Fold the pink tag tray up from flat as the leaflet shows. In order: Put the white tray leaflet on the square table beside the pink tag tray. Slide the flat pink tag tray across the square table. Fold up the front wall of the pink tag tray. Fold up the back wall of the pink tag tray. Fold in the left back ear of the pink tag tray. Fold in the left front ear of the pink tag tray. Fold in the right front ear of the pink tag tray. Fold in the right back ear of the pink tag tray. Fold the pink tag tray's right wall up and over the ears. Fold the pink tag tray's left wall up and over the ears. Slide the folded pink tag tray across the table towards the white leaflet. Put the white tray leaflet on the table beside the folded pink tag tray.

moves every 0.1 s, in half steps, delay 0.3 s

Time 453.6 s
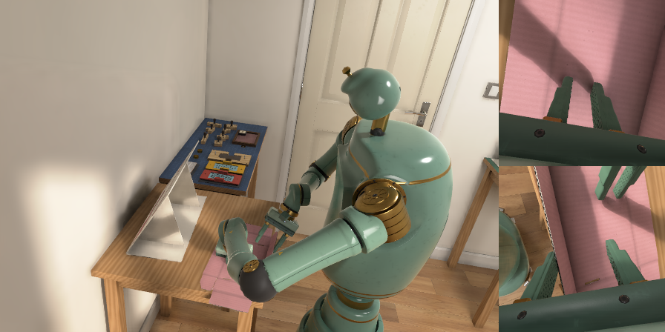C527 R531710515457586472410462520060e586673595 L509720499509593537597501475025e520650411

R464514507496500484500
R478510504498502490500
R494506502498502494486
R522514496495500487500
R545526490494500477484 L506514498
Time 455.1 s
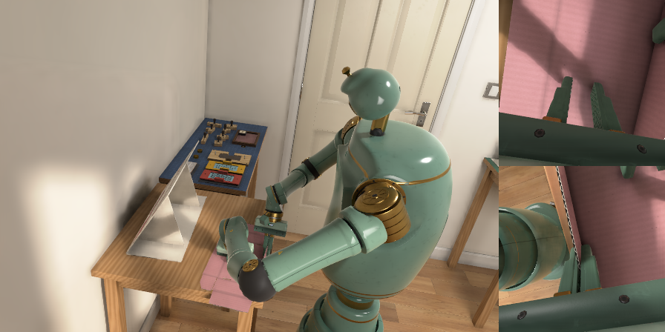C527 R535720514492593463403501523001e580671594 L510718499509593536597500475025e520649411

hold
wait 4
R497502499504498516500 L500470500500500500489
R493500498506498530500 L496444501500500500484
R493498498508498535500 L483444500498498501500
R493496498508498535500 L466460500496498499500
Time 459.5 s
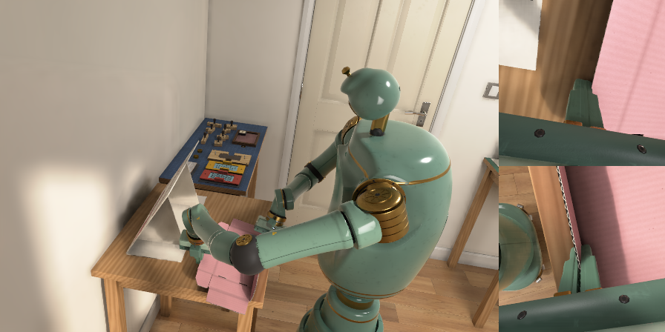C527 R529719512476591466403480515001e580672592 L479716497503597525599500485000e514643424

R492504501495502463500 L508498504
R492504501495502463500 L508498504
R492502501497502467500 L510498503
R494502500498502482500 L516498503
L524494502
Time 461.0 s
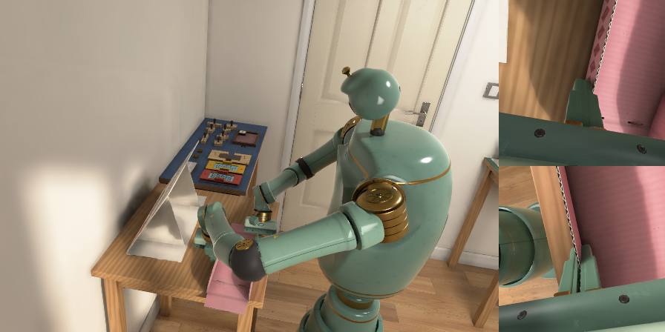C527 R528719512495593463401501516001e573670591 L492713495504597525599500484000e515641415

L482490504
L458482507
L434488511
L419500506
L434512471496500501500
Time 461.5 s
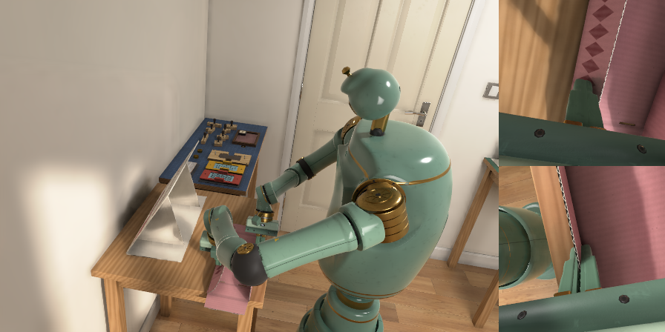C527 R528719512495593463401500515001e573670591 L493713495504597525599500484000e515641416

L458520430492500503500
L479524401489500504500
L492524401488500502500
L498516437492500501500
L500504477
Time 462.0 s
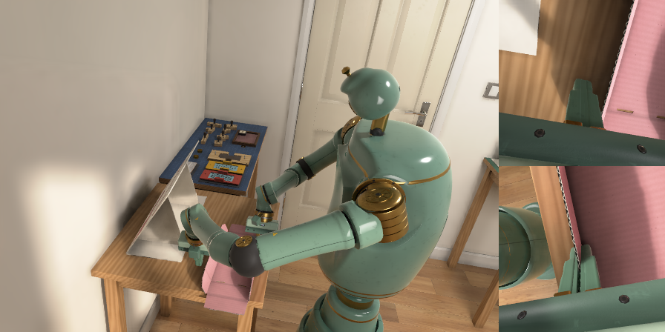C527 R528719512494593463401500516001e573670591 L477715487504598522599500484000e515641416

hold
hold
L525504482500498500500e505494473
L552508466
L554506468
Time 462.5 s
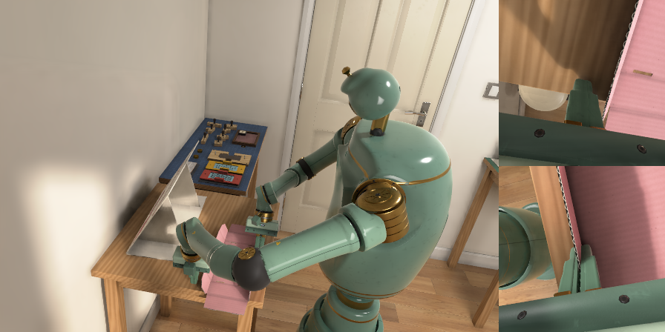C527 R528719512494593463401500516001e573670591 L477718476503599517599500484000e516641411

L547500483500500500500
L548492498
L552486509
L548482527
L539482543
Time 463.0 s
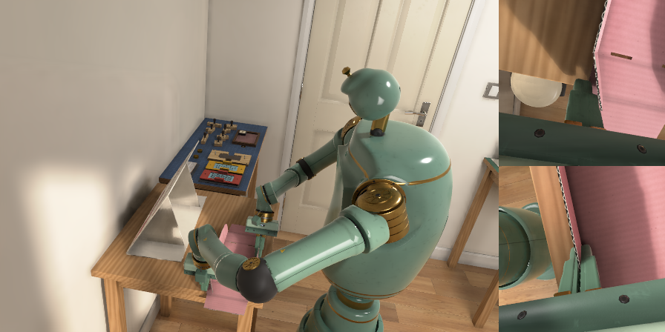C527 R528719512494593463401500516001e573670591 L488719470502599517599500485000e519640400

L527488550
L516496550
L502506548
L493510545
L486512539
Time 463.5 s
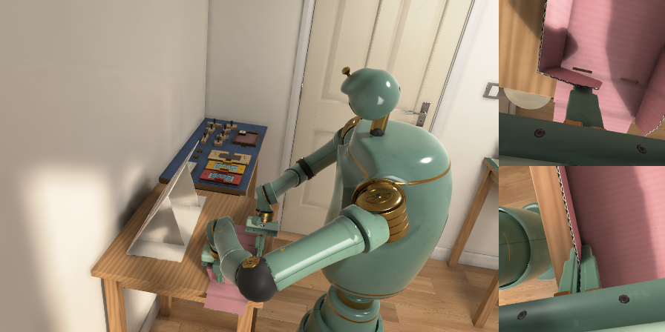C527 R528719512494593463401500516001e573670591 L498715479502599517599500485000e517640405

L482510532
L487506517
L497500503
L510492481
L521486463
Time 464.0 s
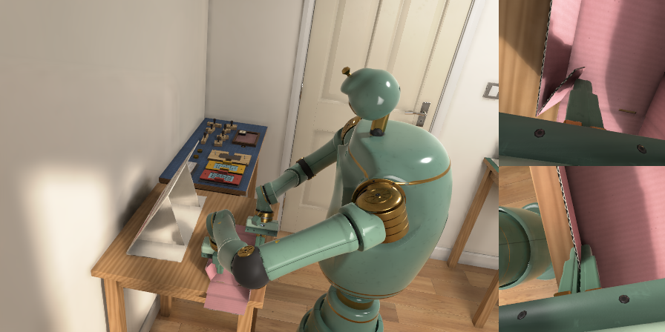C527 R528719512494593463401500516001e573670591 L496718489503599517599499485000e515642414

L516484451
L511488443
L527500433
L548514421
L558518413
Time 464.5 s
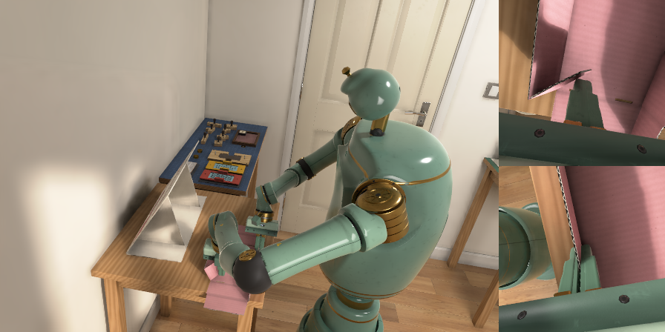C527 R528719512494593463401500516001e573670591 L498715481502599517599500485000e518640404

L563516409
L577512425
L589508451
L582502496
L560500531e492512518
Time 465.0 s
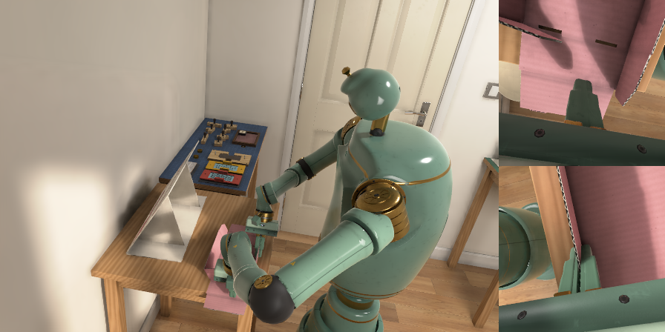C527 R528719512494593463401500516001e573670591 L512718459502599517599500485000e530639383

L514502546
L468502546
L443500536
L438498529
L447498541
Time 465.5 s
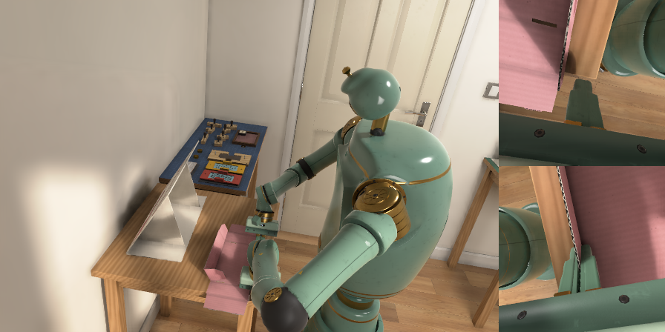C527 R528719512494593463401500516001e573670591 L525719462502599517599500485000e528642386

L463500556
L479498559
L496498555
L511498547
L521500539
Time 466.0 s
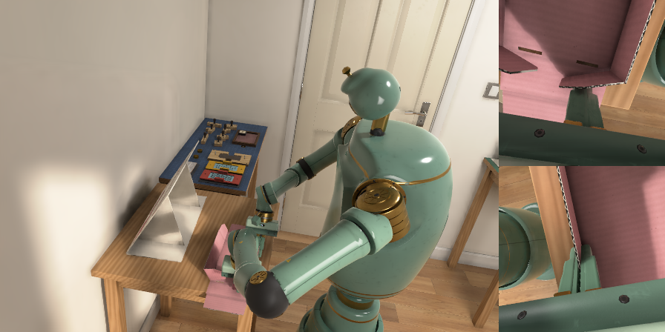C527 R528719512494593463401500516001e573670591 L512719474503599517599499485000e521643398

L528500530
L529500521
L519500512
hold
hold
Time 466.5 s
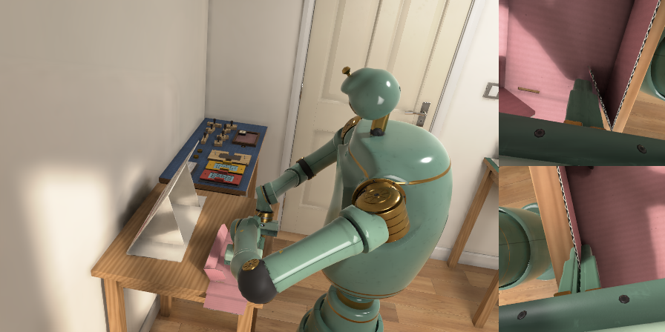C527 R528719512494593463401500516001e573670591 L516719485503599517599500485000e519645406

hold
L489478506508500499500
L483452512516500498515
L498428518520500497500
L519422518522500496523
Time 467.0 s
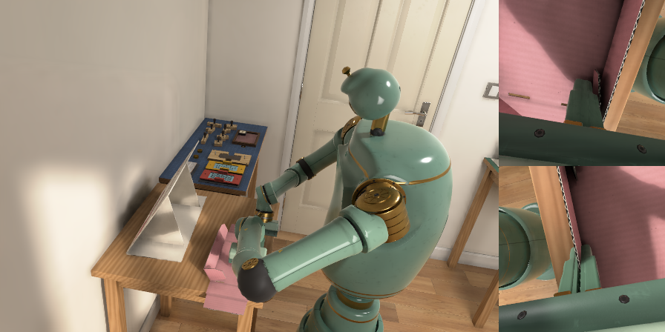C527 R528719512494593463401500516001e573670591 L518719486503598517599500485000e519645406

L540446515520500497500
L550486509514500497500
L536530504508500497500
L513560502
L502572499
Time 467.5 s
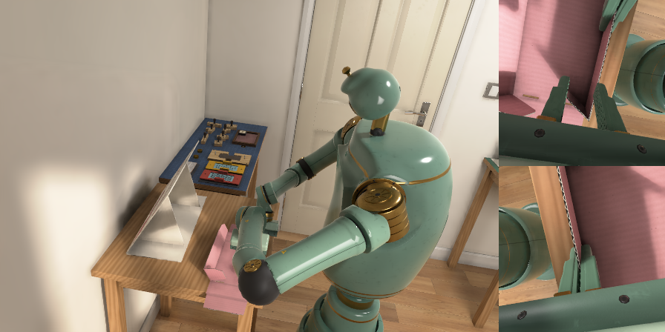C527 R528719512494593463401500516001e573670591 L521704490505594535599500485033e521641399

L502566499500500500483
L502544499
L499518498
hold
hold
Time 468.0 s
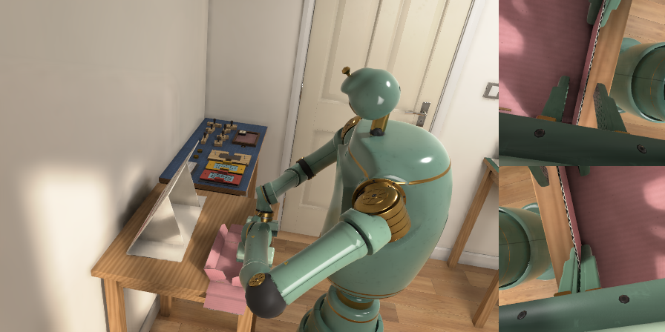C527 R528719512494593463401500516001e573670591 L525719490506593536599499485016e525650400

L500500500500500500485
hold
R501504502500500500524
hold
hold
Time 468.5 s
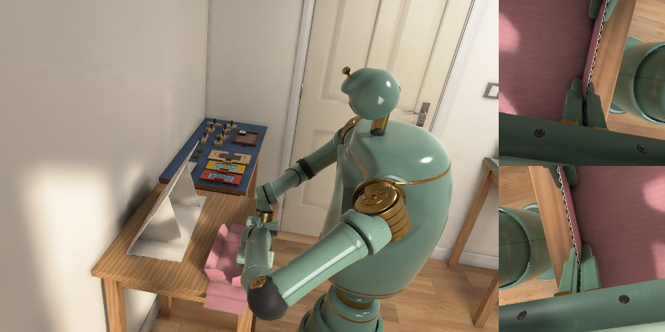C527 R528719512494593463401500516001e573670591 L524720490506593536599500485001e525650400

hold
R502496499500500500505
R503472501
R501444502
R499424503
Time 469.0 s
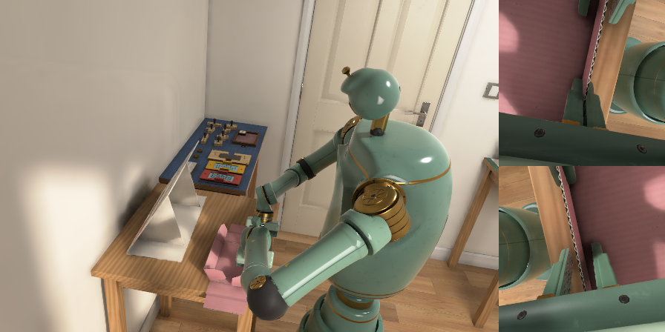C527 R528720512494593463401500516030e574670591 L524720490506593536599500485001e525650400

R506424504502498499480
R534454528510498498500
R562490559520500497482
R561528580524500496500
R541550583521500494500
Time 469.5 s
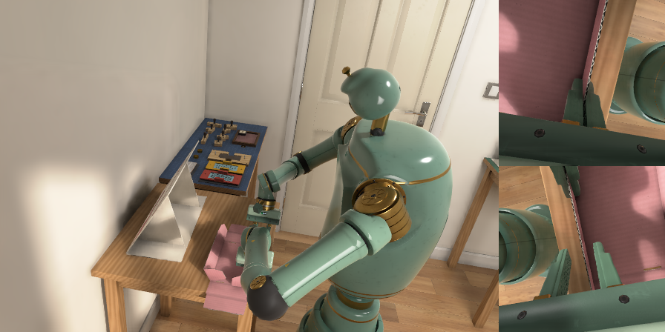C527 R529704514494593464401499515010e569663596 L524720490506593536599500485001e525650400

R522540554513500495500
R507514521
hold
hold
R489530521504500501500
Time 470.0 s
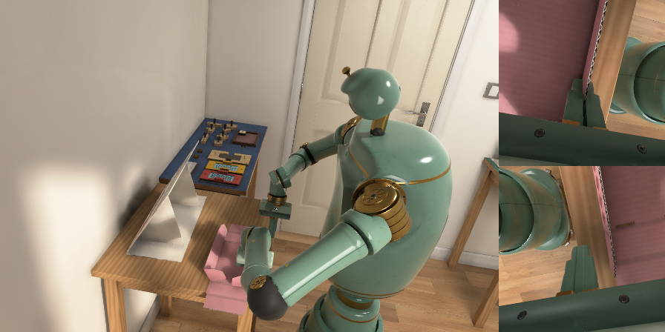C527 R540711530497598479401500516000e577660605 L524720490506593536599500485001e525650400

R476554540508500499500
R463542539
R453518523e491504493
R443504508e477506483
R440500494e465508474
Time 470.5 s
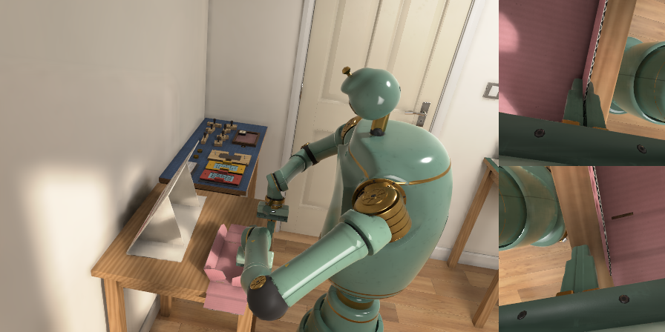C527 R537718535498598482401501516000e578660605 L524720490506593536599500485001e525650400

R442498476
R453498459
R470498451
R484498450
R498500454
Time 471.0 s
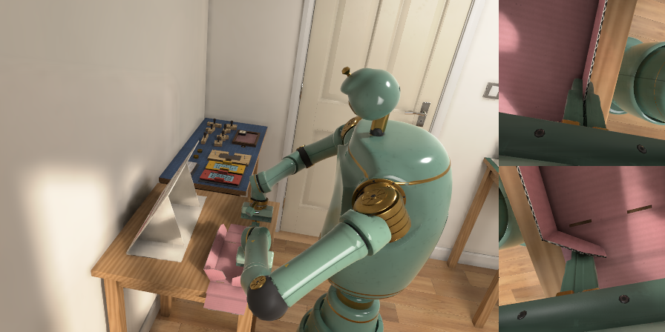C527 R522719534498598483401501515000e569662597 L524720490506593536599500485001e525651400

R510500456
R520500461
R524500468
R518498481
hold
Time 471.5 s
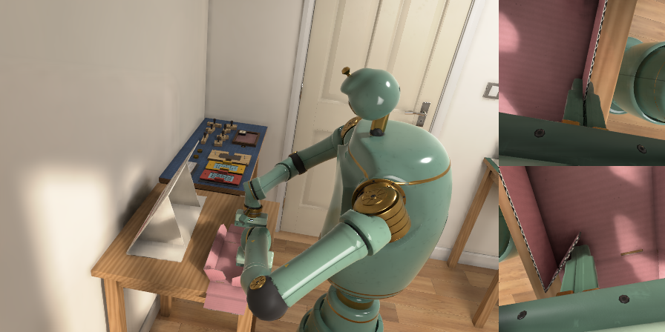C527 R520719522498598483401500516000e564665590 L524720490506593536599500485001e525650400

R502500499
R498496501
R483478506502500495500
R465456515504500492525
R451434524502498489500
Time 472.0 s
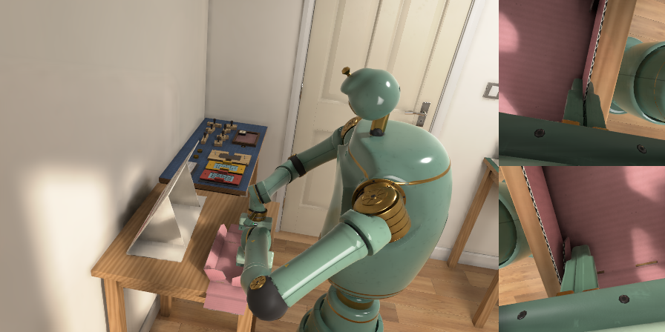C527 R523719518497598483401500516000e564666589 L524720490506593536599500485001e525650400

R444424529502498487540
R436446534503496490540
R431478538505494496540
R427494539506492498531e475486479
R431504538504492501500
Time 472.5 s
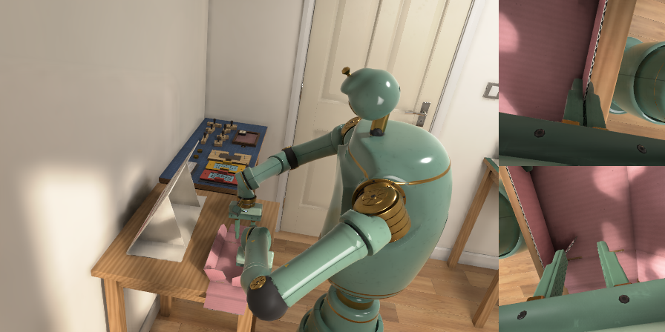C527 R512705524506599485401508515065e552655589 L524720490506593536599500485001e525650400

R457544522
R486578509503498501486
R510560498
R521514494501500504490
R532484495
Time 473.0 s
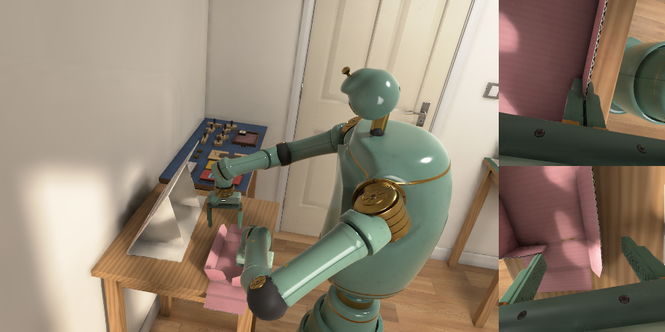C527 R496710532509599488401510509096e549656583 L524720490506593536599500485001e525650400

R540472494500500500514
R545474494
R545484494
R533504497
R515518499
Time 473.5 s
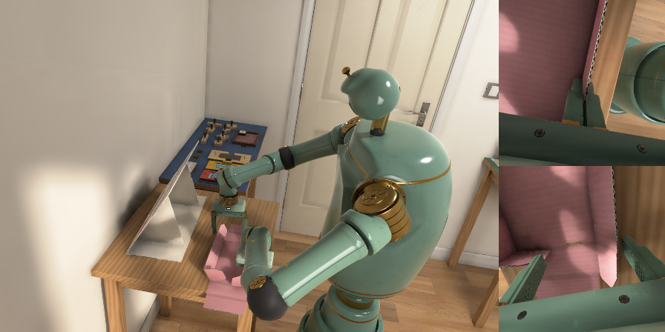C527 R504711531508599489401509509098e553656587 L524720490506593536599500485001e525650400

R506516498
R504512499500500500500
R504510499
hold
L500500500501500502524
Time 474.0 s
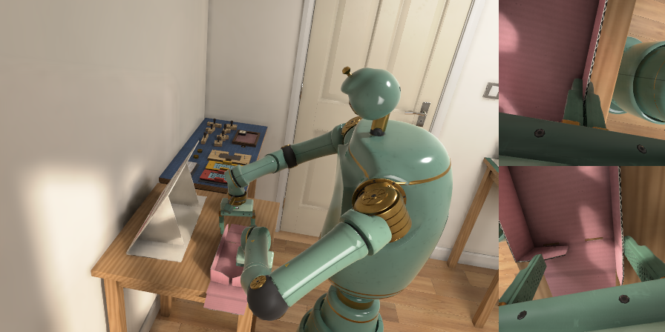C527 R509711530509599489401510509098e554657589 L524720490507593536599499485001e525650400

hold
hold
hold
L500494500500500500505
L501470502
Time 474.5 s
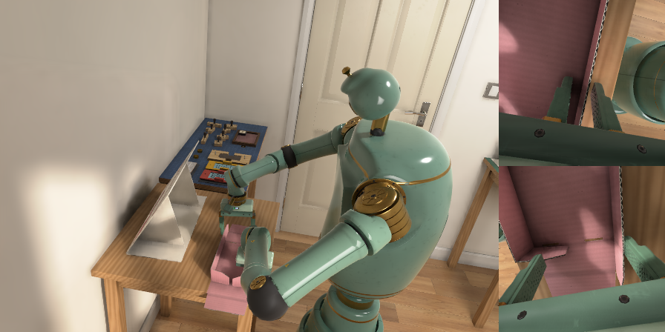C527 R509711530509599489401510509098e554657589 L524720490506593537599499484025e525650400

L499442503
L498424501
L497424499501494502500
L486450497506470504500
L471482491509446507505
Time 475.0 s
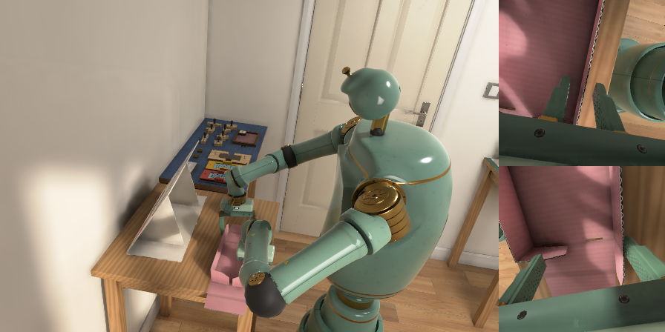C527 R509711530509599489401510509098e554657589 L524709490506593537599500485030e522645399

L466500487512432509500
L463502486514430510500
L464502483514430510500
L463502481512430510500
L465502481512430510500
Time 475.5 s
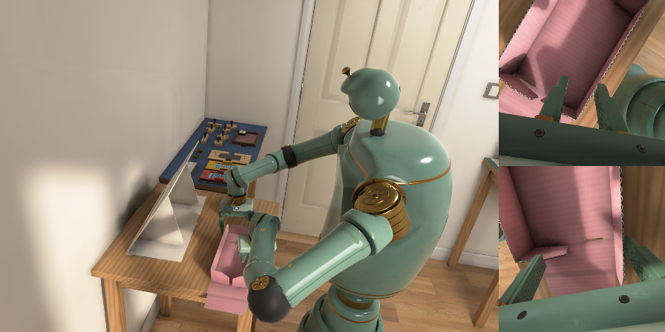C527 R509711530509599489401510509098e554657589 L517703488482589541595505531035e526647393

L466500483512430510500
L467500480512428510500
L467502478512428510500e522544526
L468502476512428510500e522544532
L470506477512434510500e524546536
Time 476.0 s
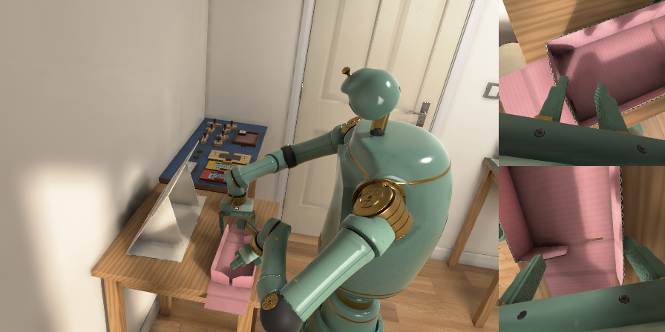C527 R509711530509599489401510509098e554657589 L508704483451582529557505582035e533658394

L483530487506458506500e521536524
L494556496501484504497e515522512
L502562499e510512505
L503556501500502500483
L501534504
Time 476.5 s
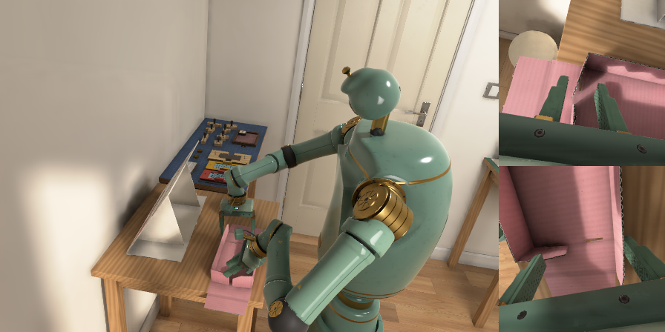C527 R509711530509599489401510509098e554657589 L502710478437577510515500599032e538667401

L501516504500500500485
hold
hold
L502504499
hold
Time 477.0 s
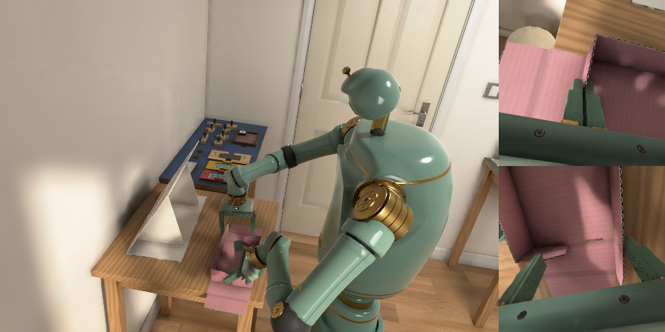C527 R509711530509599488401510509098e554657589 L502718479436576510515500599001e540668402

hold
R496488501
R489470506501504502482
R469462520497514503500
R451472535493526505460
R434490547493534509460
R429508551494536513460e510508505
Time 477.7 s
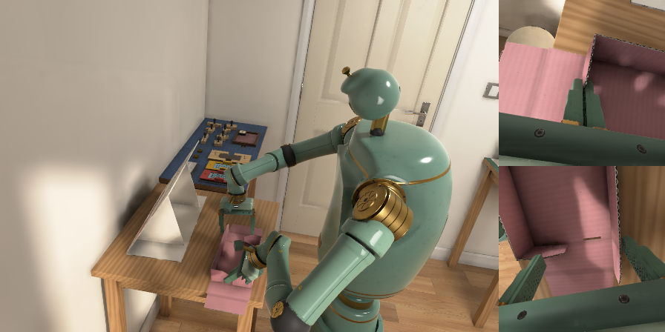C527 R507707531508599488401510511080e553654590 L502718479436576511515499599001e540668402

R449534542498536507460
R479554529499536498500
R502562512499538496500
R520558501499538496500
R535536498500538494500
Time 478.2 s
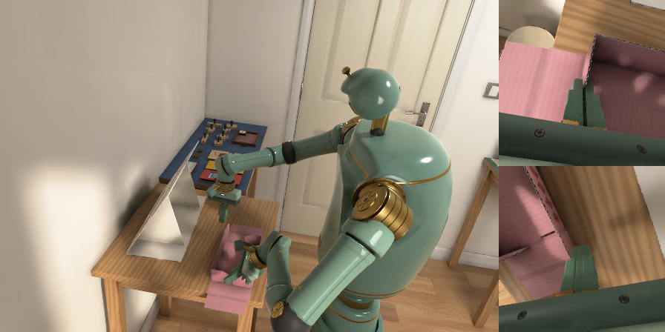C527 R493710543498599483409505540000e555656591 L502718479436576510515500599001e540668402

R543512495500538494500
R550502484500538494500
R552500473500538494500
R544500463499538492500
R530500455497540492500
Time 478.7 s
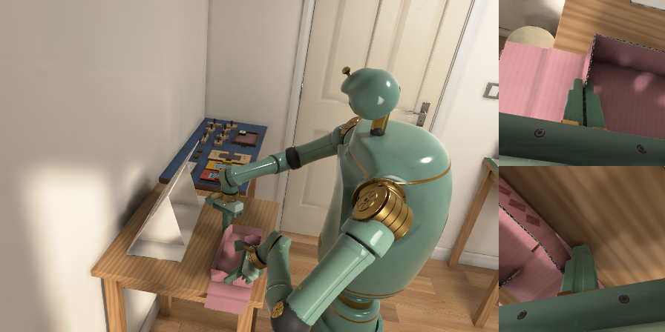C527 R500719543497598483429510570000e562660593 L502718479436576510515500599001e540668402

R513500448497540492500
R501500444499538492500
R485500448499538492500
R473500455498538494500
R466500465498538494500
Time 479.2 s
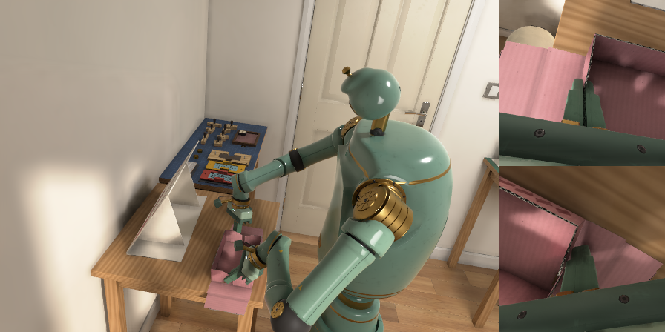C527 R508719531497598483459515590000e561663590 L502718479436576510515500599001e540668402

R466498476500538494500
R476498487501528496500
R490498495499516498500
hold
R503500503500504500500
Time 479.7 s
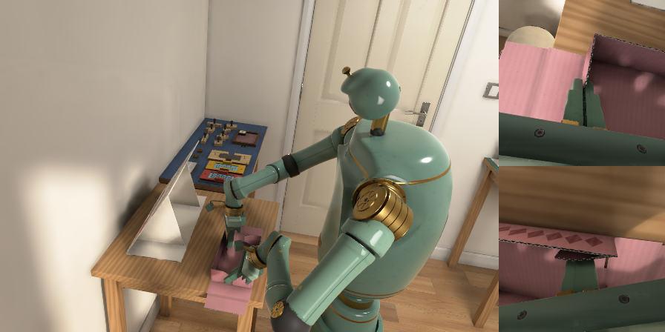C527 R501719522498599483493517598000e555663581 L502718479436576510515499599001e540668402

R524500515499512498500
R543498531499522496500
R542498544499524496500e542506544
R527498552497520499500
R519490559491512505500
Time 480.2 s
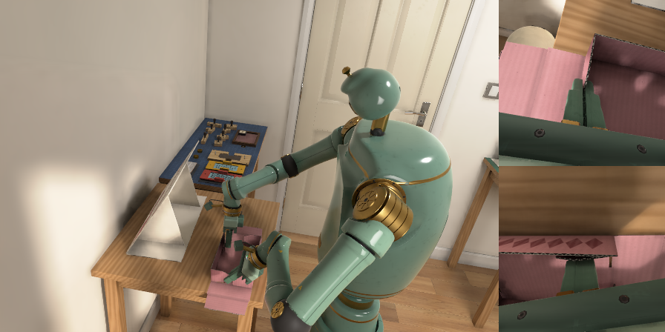C527 R504719524498598483504517598000e558664585 L502718479436576510515499599001e540668402

R515480560486506514500
R510484539490502512500
hold
R500498500
hold
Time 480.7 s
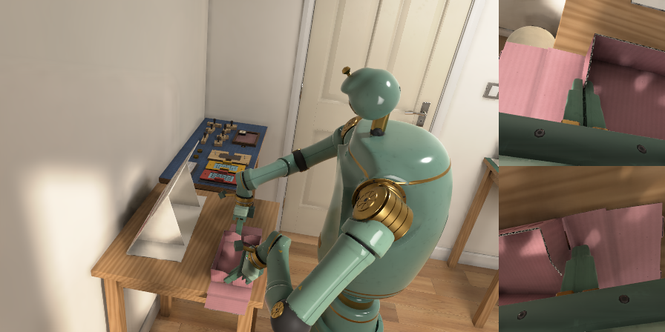C527 R510716538490597476515525596000e571663599 L502718479436576510515500599001e540668402

hold
R505498515485502505500
R508494533472504510500
R511490543466506512500
R509490543467506514500
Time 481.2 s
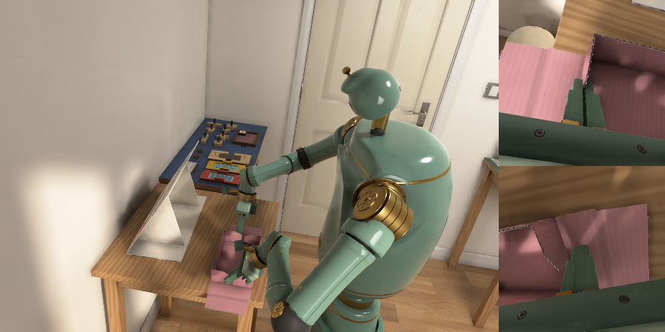C527 R511716538489596475515527595000e574662600 L502718479436576510515499599001e540668402

R509490542467506514500
R511488541467506514500
R511488541467506514500
R509488543467506514500
R509488543465506515500 L499500498506500498500
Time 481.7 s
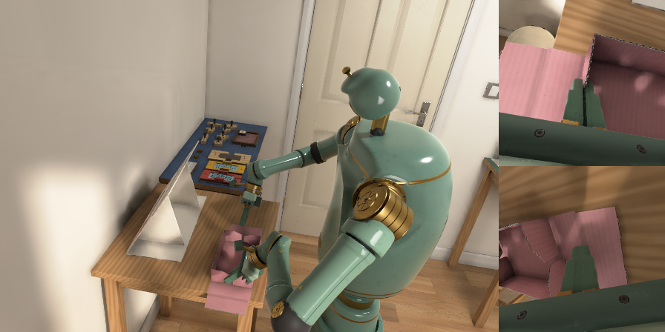C527 R513714549476582449515556582000e592658611 L502718479436576510515500599001e540668402

R509488542467504514500 L499498498514500497500
R504492524465502510500 L501494496520500497500
R501498504467502508500 L501490496524500496500
R501502491476500504500 L501490496524500496500
R498504484 L499492496522500496500
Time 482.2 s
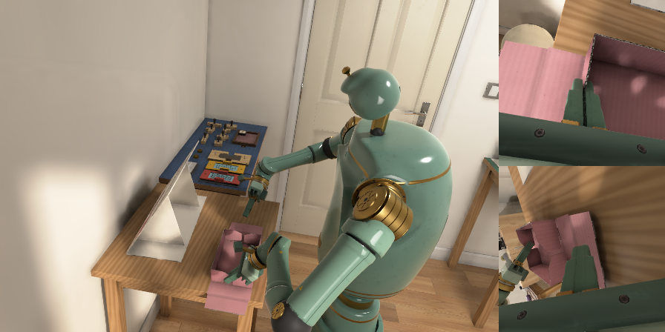C527 R516710561464560428510579561000e604656613 L502717479437576515515493599001e540667398

R493504458 L499494498515502499500
R491506429
R489506417 L502500499502500499500
R490504419
R494502447 L501502502494500500500e491500510
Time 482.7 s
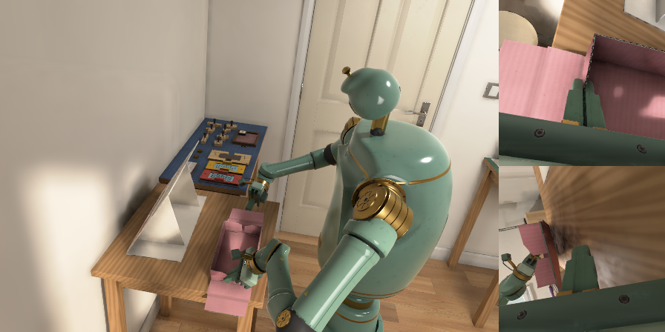C527 R515711554462548421507587549000e603663609 L502715478439574528515476596001e542664391

R499502479502502499500 L501504502485500501500
R501502496504502499500 L501504504484500502500
R502504499504500501500 L501506502484500502500
R500506494 L501506502484500502500
R498508490502500499500 L501508502482500502500
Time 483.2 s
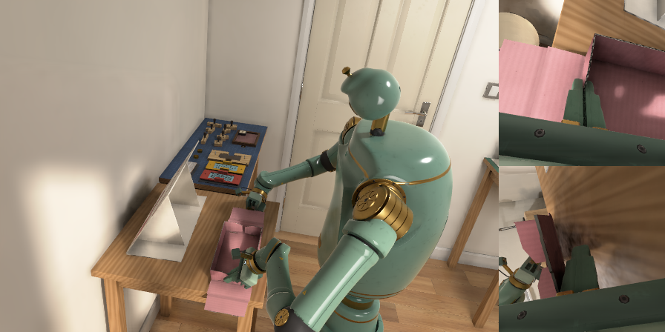C527 R513712540462549421508586550000e600666606 L502716479439576524515482597001e540665394

R497506486502500499500 L501506502482500504500
R498506484 L501506502484500504500
R497502480 L500504500488500502500
R497498480 L500506500490500502500
R497496486
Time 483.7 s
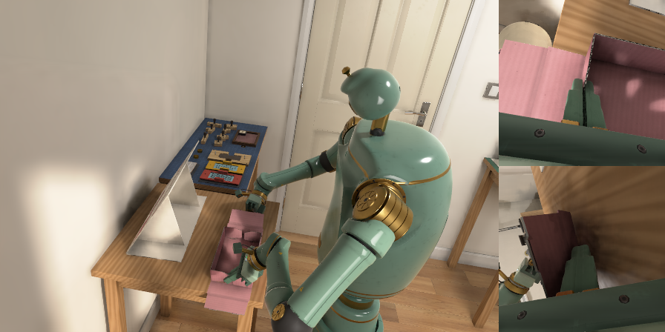C527 R512714538462551423508585552000e599667604 L502717479437577513515496599001e540668400

R500498494
hold
hold
R498490501500500500514
R496482499498500501526
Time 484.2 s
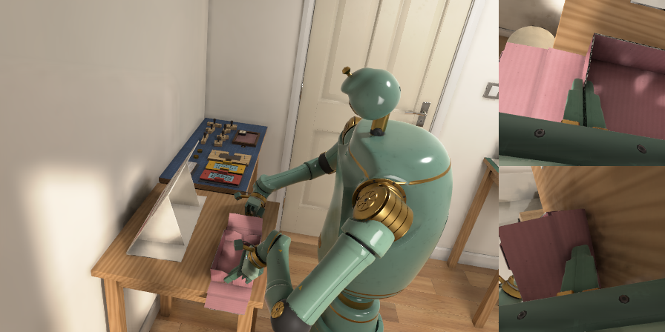C527 R512714535462551423508585552000e598668603 L502717479437577510516500599001e540668402

R497480497
R499482492502500499517
R498482484514500497500
R496482472526500495500
R495490470534500494500
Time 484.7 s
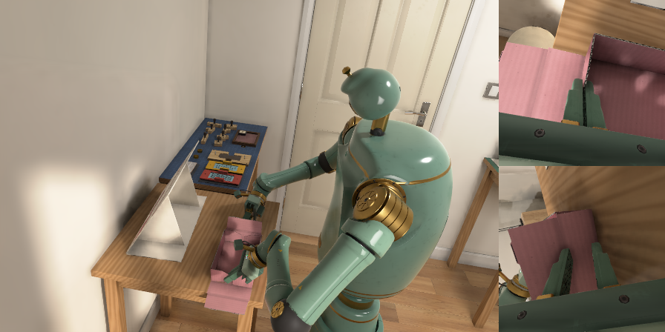C527 R511711535462550423508585552040e597667605 L502717479437577509516501599001e540669402

R496498472538500495500
R496504478538500495500
R497508486538500495504
R497510492540500494500
R499512496540500494495
